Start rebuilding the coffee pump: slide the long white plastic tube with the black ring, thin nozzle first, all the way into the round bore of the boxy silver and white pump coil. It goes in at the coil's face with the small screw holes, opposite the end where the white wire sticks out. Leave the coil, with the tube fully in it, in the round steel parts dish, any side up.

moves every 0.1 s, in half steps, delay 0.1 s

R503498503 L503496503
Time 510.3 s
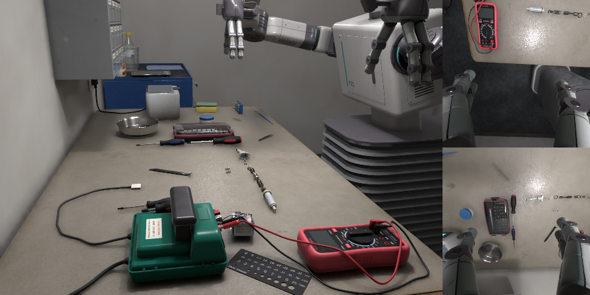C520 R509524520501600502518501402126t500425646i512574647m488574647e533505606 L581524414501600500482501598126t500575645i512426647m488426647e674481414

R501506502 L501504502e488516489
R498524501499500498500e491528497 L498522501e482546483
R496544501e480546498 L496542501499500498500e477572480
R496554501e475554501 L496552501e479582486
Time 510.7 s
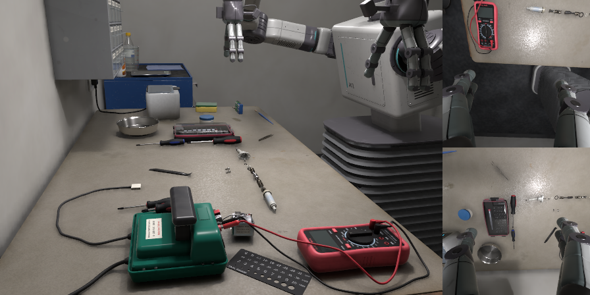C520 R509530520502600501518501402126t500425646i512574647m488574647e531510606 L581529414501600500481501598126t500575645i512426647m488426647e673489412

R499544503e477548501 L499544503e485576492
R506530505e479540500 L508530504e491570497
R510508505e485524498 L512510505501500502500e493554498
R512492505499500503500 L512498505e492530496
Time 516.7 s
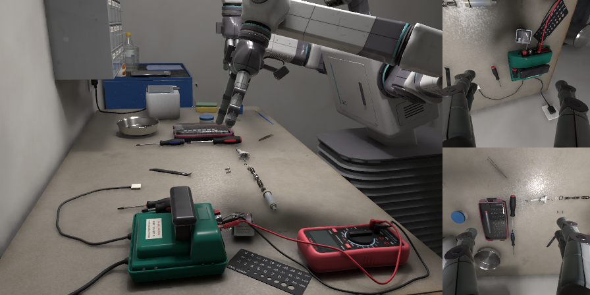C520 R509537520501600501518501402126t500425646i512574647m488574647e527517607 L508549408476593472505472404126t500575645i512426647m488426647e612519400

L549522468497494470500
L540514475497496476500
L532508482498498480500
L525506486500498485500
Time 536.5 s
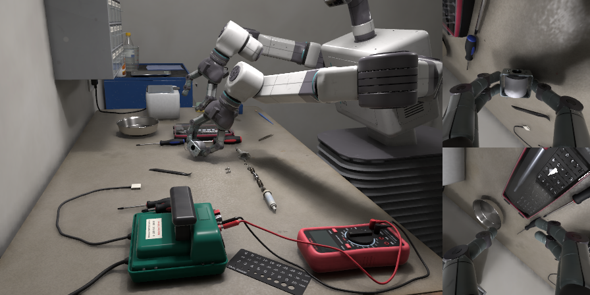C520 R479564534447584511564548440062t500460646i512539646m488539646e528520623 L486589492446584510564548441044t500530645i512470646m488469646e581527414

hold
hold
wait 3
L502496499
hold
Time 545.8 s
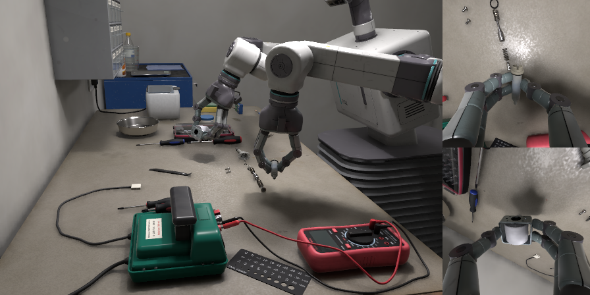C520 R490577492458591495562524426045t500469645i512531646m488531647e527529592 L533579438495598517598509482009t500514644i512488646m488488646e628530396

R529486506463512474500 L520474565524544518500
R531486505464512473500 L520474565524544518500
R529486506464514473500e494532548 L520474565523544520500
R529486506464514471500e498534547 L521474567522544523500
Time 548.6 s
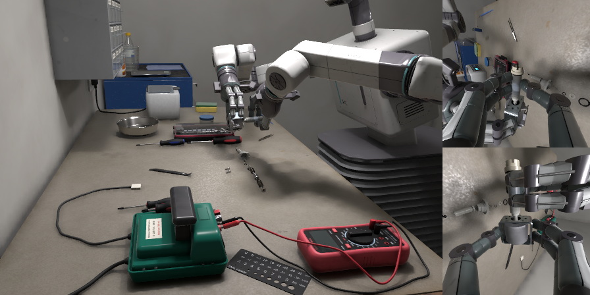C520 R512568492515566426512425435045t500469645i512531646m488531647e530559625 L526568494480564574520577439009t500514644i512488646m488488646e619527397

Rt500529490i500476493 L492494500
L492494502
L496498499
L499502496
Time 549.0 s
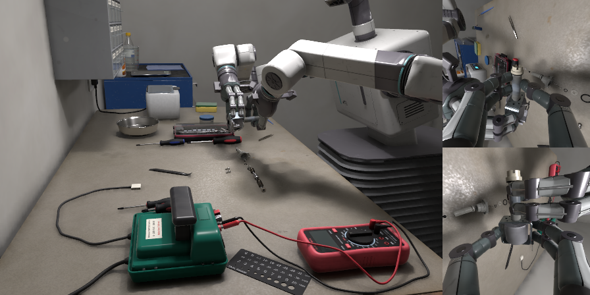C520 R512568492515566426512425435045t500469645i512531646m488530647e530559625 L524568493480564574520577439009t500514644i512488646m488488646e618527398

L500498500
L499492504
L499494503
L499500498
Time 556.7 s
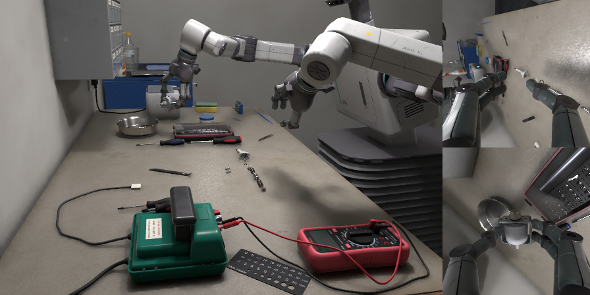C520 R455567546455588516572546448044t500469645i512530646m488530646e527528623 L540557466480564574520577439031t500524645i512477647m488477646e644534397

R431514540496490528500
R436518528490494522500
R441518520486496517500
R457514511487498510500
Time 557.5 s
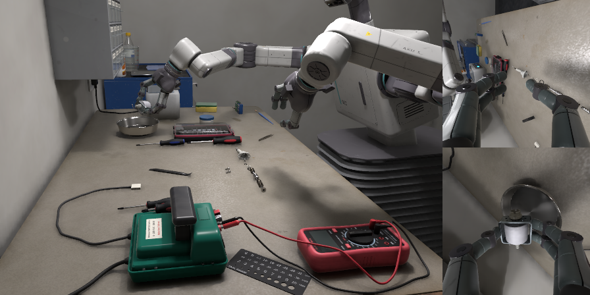C520 R435574554436577506563557447044t500469645i512530646m488530646e528534631 L540557466480564574520577439031t500524645i512477647m488477646e644534397

hold
hold
R490510503
R476526503
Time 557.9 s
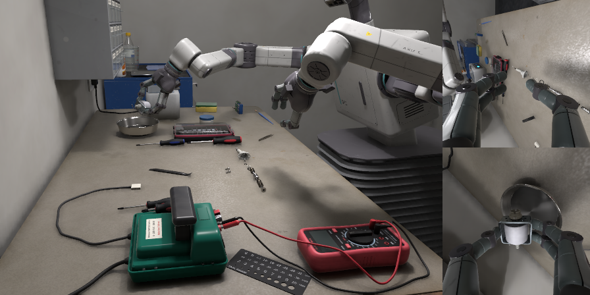C520 R434574554436576505563557447044t500469645i512530646m488530646e528535630 L540557466480564574520577439031t500524645i512477647m488477646e644534397

R468542506e494516473
R466546506e494518473
R477536507e496516480
R489526505
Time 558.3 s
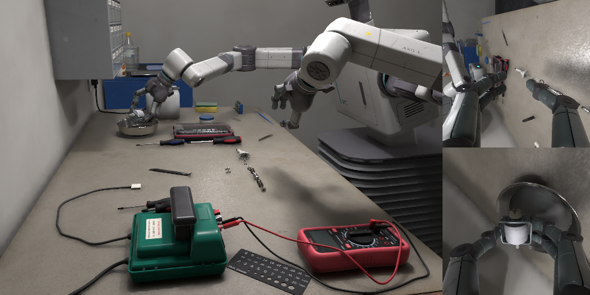C520 R428584555436577506563557447044t500469645i512530646m488530646e527538627 L540557466480564574520577439031t500524645i512477647m488477646e644534397

R497512505
R501504504
R503500503
hold
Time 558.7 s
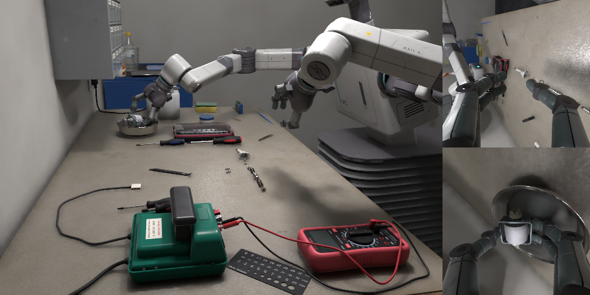C520 R427587555436577506563557447044t500469645i512530646m488530646e527539627 L540557466480564574520577439031t500524645i512477647m488477646e644534397

hold
hold
R503494501
hold
hold
R503494501
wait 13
Rt500515497i500487497m500487497
Rt500501500i500499500m500499500
Rt500499500i500501500m500501500
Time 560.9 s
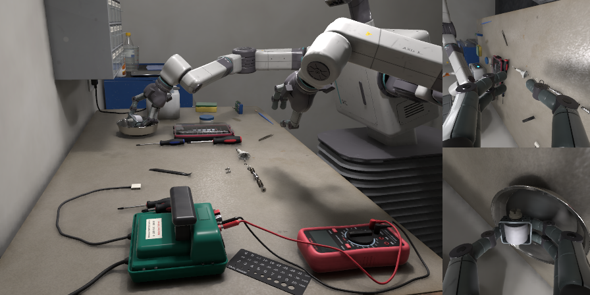C520 R427587555436577506563557447045t500468645i512530646m488530646e527539627 L540557466480564574520577439031t500524645i512477647m488477646e644534397

Rt500499500i500501500m500501500
Rt500498500i500501500m500501500
Rt500498500i500502500m500502500
Rt500494500i500506500m500506500
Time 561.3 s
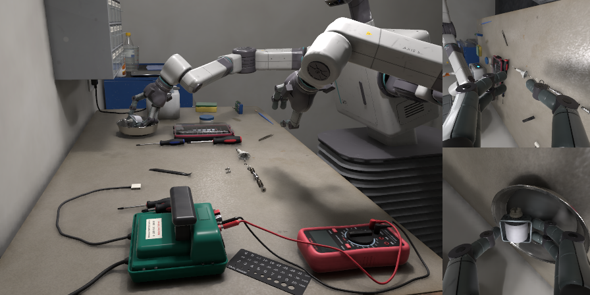C520 R427586555436576505563557447050t500466646i512533646m488533647e527539627 L540557466480564574520577439031t500524645i512477647m488477646e644534397

hold
hold
hold
hold
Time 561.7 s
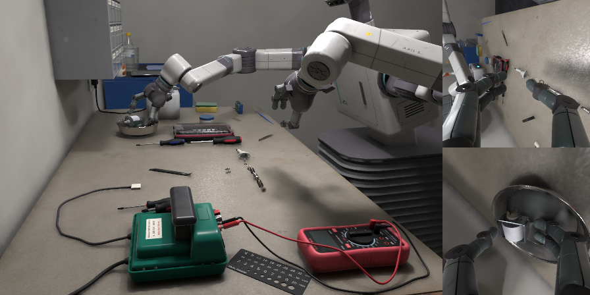C520 R427586555436576506563557447059t500461646i512536646m488538647e527539627 L540557466480564574520577439031t500524645i512477647m488477646e644534397

R505496503i500504501
R507492502
R511486501i500505501
R513482500i500504500
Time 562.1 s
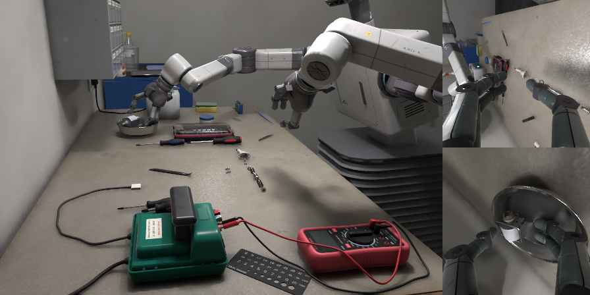C520 R428586555436577506563557447061t500460646i512538647m488538647e527539627 L540557466480564574520577439031t500524645i512477647m488477646e644534397

R515478502i500501500
R518474503499500498500i500499500
R522470504498500494500i500498500
R525472507496496487500
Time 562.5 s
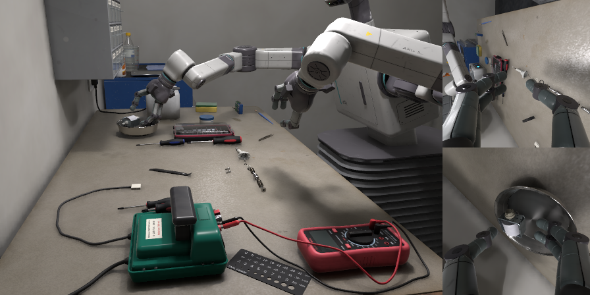C520 R431582555437577505564556447062t500460646i512540647m488538647e528537629 L540557466480564574520577439031t500524645i512477647m488477646e644534397

R525482513491492478500
R524494518489488472500
R524502518488488468500
R522504518489488466500
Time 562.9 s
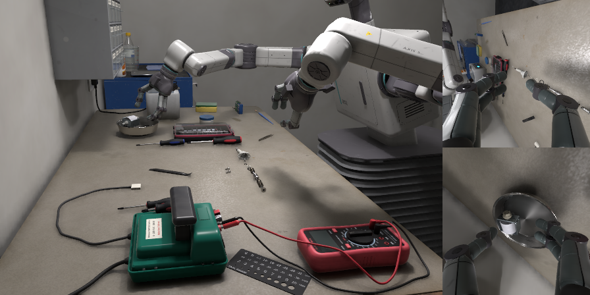C520 R436580557449586497575542448061t500460646i512539647m488538647e529536633 L540557466480564574520577439031t500524645i512477647m488477646e644534397

R522504518489488466500
R521502514491488469500
R516500512491492478500
R511498507496496487500
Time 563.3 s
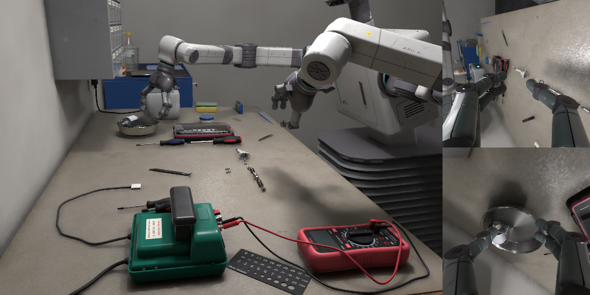C520 R441581559471595487586520453061t500460646i512539647m488538647e529536633 L540557466480564574520577439031t500524645i512477647m488477646e644534397

R506498505498498494500
hold
hold
R501496504
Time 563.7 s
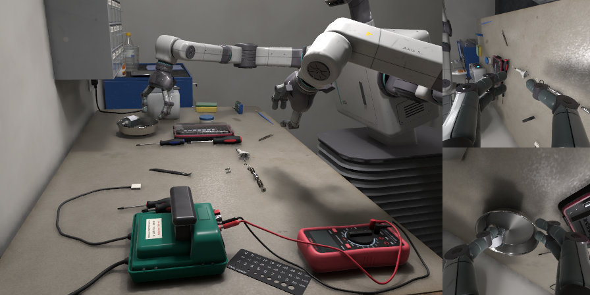C520 R441581560475596485587516454061t500460646i512539647m488538647e529536633 L540557466480564574520577439031t500524645i512477647m488477646e644534397

hold
hold
R501498504
Re498494494
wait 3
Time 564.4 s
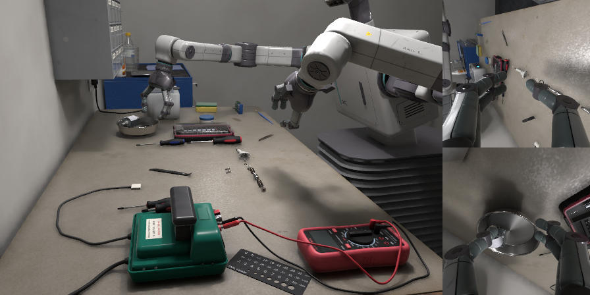C520 R441581560475596485587516454061t500460646i512539647m488538647e529534633 L540557466480564574520577439031t500524645i512477647m488477646e644534397

R496496501499506498500t500505500i500495500m500495500
R490498501497516499500
R482498502497526497500t500505500i500495500m500495500
R478498503496532495500t500505500i500494500m500495500
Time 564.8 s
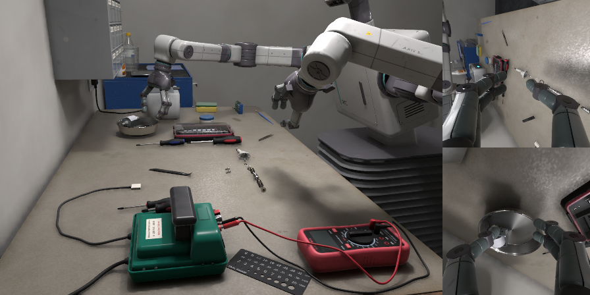C520 R439582560475596487582514445053t500465646i512535647m488534647e528534631 L540557466480564574520577439031t500524645i512477647m488477646e644534397

R475498499494536495500t500503499i500497499m500497499
R475500499495536497500t500513497i500490498m500490498
R479508500495530497500t500503500i500497500m500498500
R485514500497520499500t500510498i500492499m500493499
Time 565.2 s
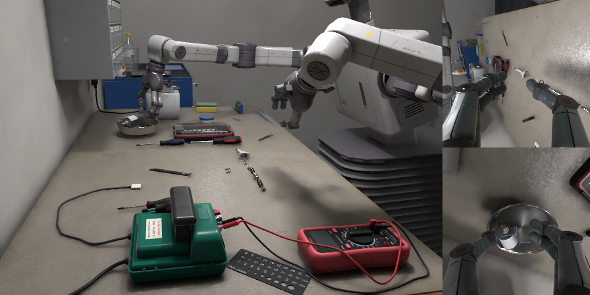C520 R433582560475596490567510426036t500474644i512527646m488527646e527535624 L540557466480564574520577439031t500524645i512477647m488477646e644534397

R492524502499512498500t500496501i500503501m500503501
R496528501500504500500t500495501
R500524500
R501514502
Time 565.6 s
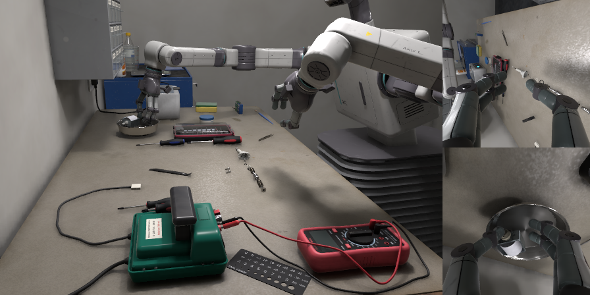C520 R432588559475596491563509423042t500470645i512529647m488529647e526537622 L540557466480564574520577439031t500524645i512477647m488477646e644534397

R503504501
R503500503
hold
hold
hold
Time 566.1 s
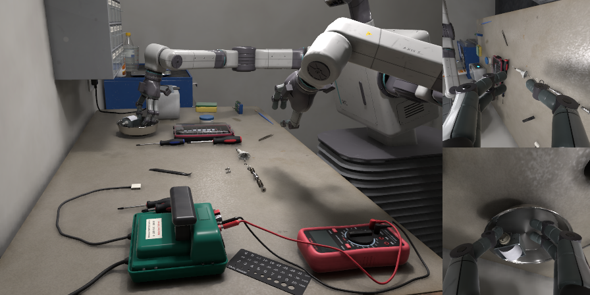C520 R432589559475596491563509423043t500469645i512530647m488530647e526538622 L540557466480564574520577439031t500524645i512477647m488477646e644534397

hold
hold
R504496501
hold
R503498501
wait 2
R502496499
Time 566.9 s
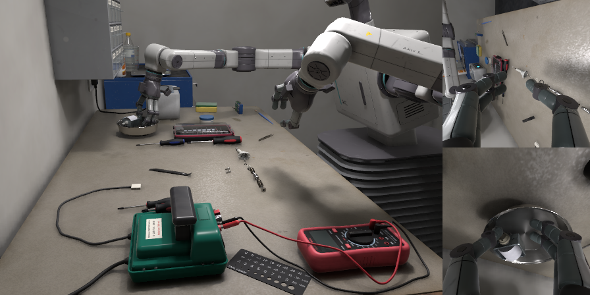C520 R432589559475596491563509423043t500469645i512530647m488530647e526538622 L540557466480564574520577439031t500524645i512477647m488477646e644534397

R503494497
R503494495
R501494496
R501496497
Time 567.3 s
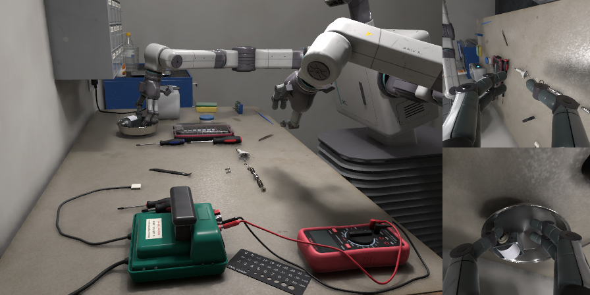C520 R432589558475596491563509423043t500469645i512530647m488530647e526538621 L540557466480564574520577439031t500524645i512477647m488477646e644534397

R501496497
hold
hold
hold
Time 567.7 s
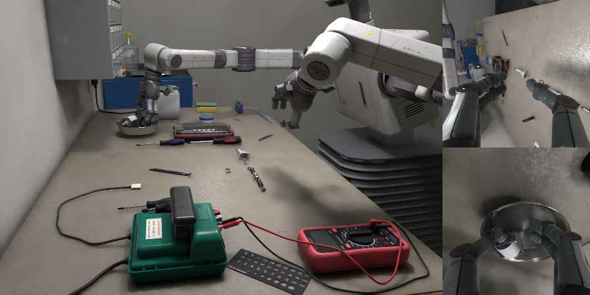C520 R432589558475596491563509423044t500469645i512530647m488530647e526538620 L540557466480564574520577439031t500524645i512477647m488477646e644534397

hold
R503498501
hold
R502498499t500501500
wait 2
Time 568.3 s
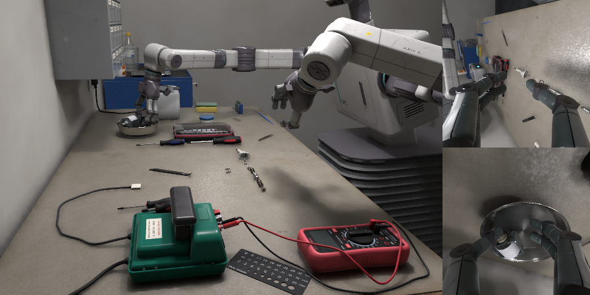C520 R432589557475596491563509423044t500469645i512530647m488530647e526538620 L540557466480564574520577439031t500524645i512477647m488477646e644534397

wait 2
R503496503
R506494505
R509488508
R511476507
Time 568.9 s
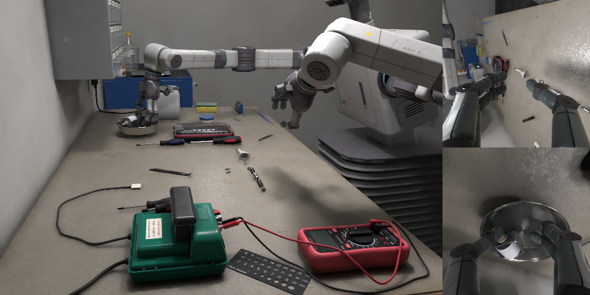C520 R432588558475596491563509423043t500469645i512530647m488530647e526537621 L540557466480564574520577439031t500524645i512477647m488477646e644534397

R508460506e501480497
R509444503
R509430503
R510418505
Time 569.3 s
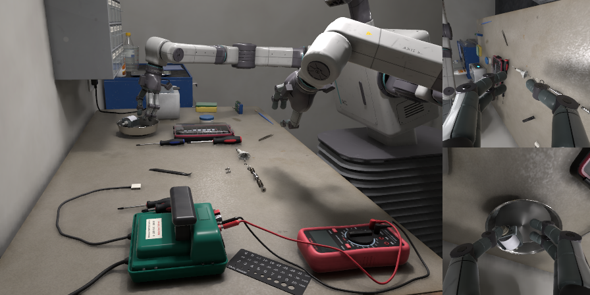C520 R434580558475596491563509423043t500470645i512530647m488530647e526532622 L540557466480564574520577439031t500524645i512477647m488477646e644534397

R507412508
R506426506
R505446503
R503474503
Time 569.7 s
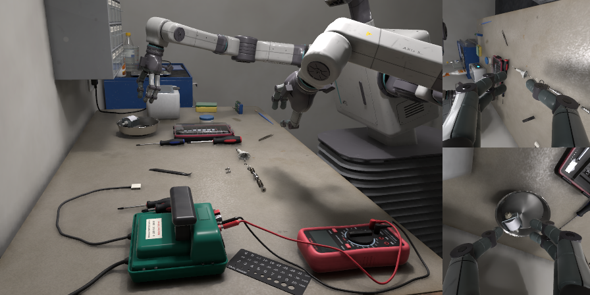C520 R435564559475596490564509423043t500470645i512530647m488530647e527527621 L540557466480564574520577439031t500524645i512477647m488477646e644534397

hold
R503498503
hold
hold
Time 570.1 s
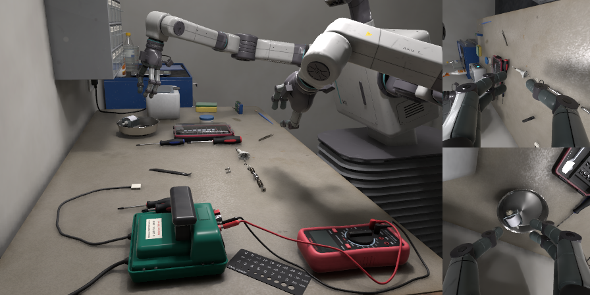C520 R435563559475596491564509423043t500470645i512530647m488530647e527526621 L540557466480564574520577439031t500524645i512477647m488477646e644534397

hold
hold
hold
hold
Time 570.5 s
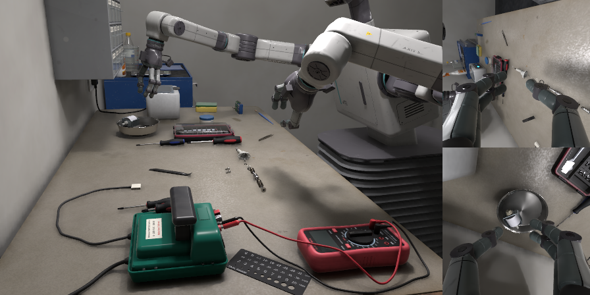C520 R435562559475596491563509423043t500470645i512530647m488530647e527526621 L540557466480564574520577439031t500524645i512477647m488477646e644534397

hold
hold
hold
hold
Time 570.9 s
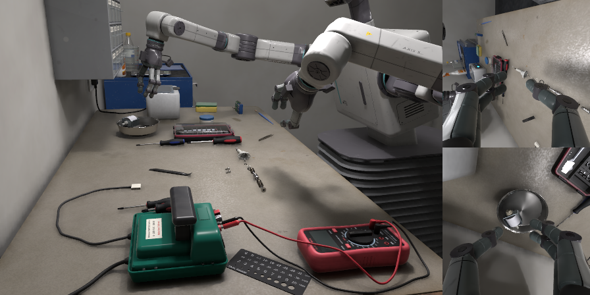C520 R435563559475596491563509423043t500470645i512530647m488530647e527526621 L540557466480564574520577439031t500524645i512477647m488477646e644534397

done
